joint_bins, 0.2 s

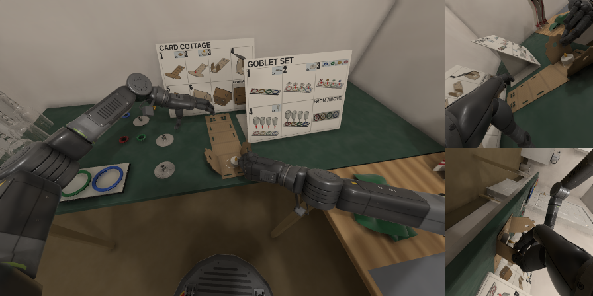R joints 74 58 -88 132 7 -24 -14, 472 -61 58, 90 23 -37, -25 97 -1, 0, tips 17 37 124, 23 50 125, 5 48 121, -10 43 56, -22 42 51. L joints 82 37 -63 69 111 -62 -53, 631 139 70, 9 -26 -96, -29 92 -28, 96, tips 15 33 110, 21 -125 111, 4 -125 113, -12 -124 111, -29 -119 90. Torso joints 177. Base. Head 3 40. Camera 163 5 473, 64 4 -77, 5 -100 -1

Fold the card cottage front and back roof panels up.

121 129 133 130 119 128 129 0 128 128 128 128 128 128 128 128 128 128 128 128 128 128 128 136 118 120 127 115 128 140 255 128 125 130 128 131 130 128 129 129 128 130 129 129 128 129 128 128 128 128 128 128
